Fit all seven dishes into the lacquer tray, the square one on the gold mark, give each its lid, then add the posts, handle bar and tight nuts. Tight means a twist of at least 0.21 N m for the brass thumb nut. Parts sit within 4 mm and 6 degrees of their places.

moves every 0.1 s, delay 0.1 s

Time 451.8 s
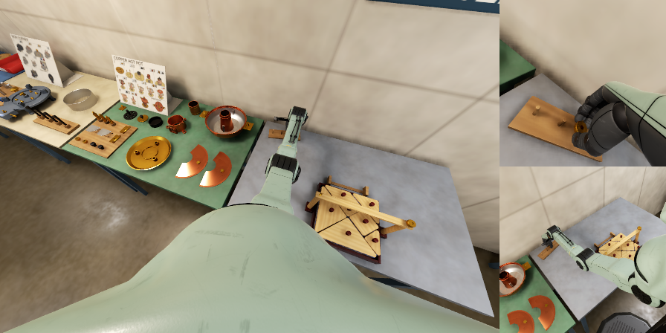C557 R562687434500600500528500596018t520536648i531573650m507573650r486551567e527620324

R500473500e500481499
R500476500e500481499
R500479500e500480500
R500481500e500479500
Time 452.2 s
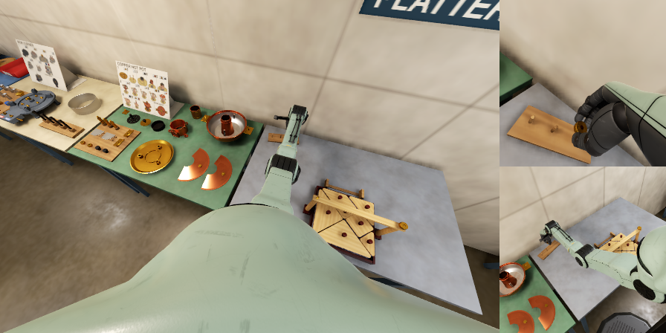C557 R562685434500600500528500596018t520536648i531573650m507573650r486551567e527621323

R500481500t501515496i498492497m500493497e501479500
R500480500e500480500
R500480500e500480500
R500481499e500480500
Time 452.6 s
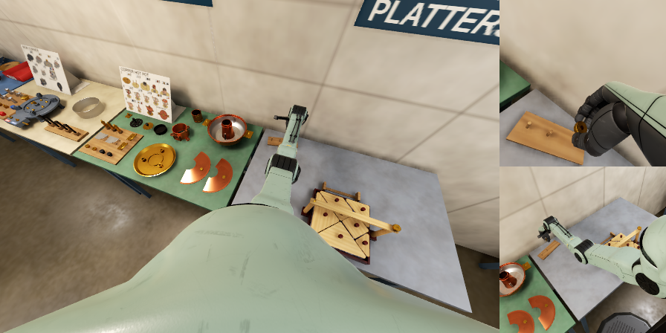C557 R562685434500600500528500596018t520536648i531573650m508573649r486551567e527620324

R500480499e500479500
R500478500e500479500
R500479500e500479500
R500479500e500479500
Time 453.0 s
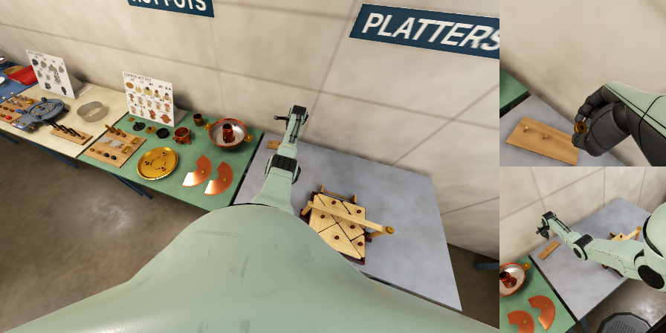C557 R562685434500600500528500596018t520536648i531573650m508573649r486551567e527620323

R500479500e500479500
R500479500e500479500
R500479500e500479500
R500479500e500479500
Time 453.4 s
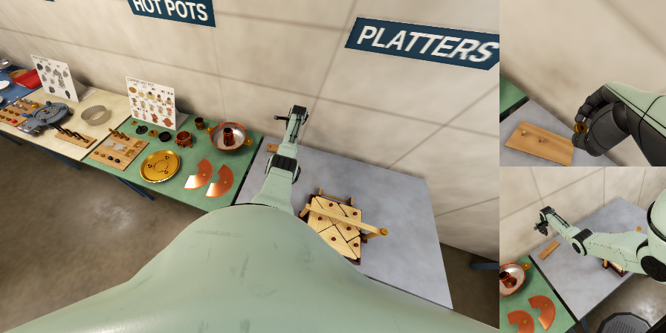C557 R562685434500600500528500596018t520536648i531573650m508573649r486551567e527621323

R500480500e500479500
R499484500e500479500
R499489500e500482501
R500495500
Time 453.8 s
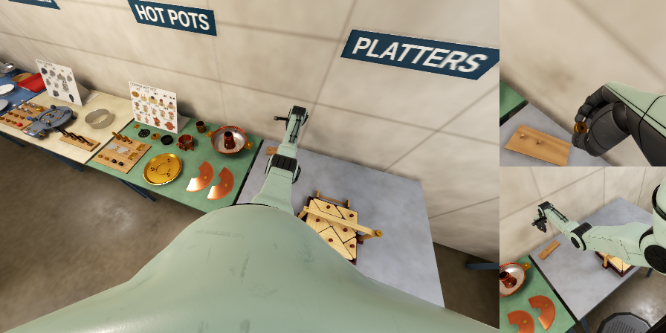C557 R561686434500600500528500596018t520536648i531573650m508573649r486551567e527620324

hold
hold
hold
hold
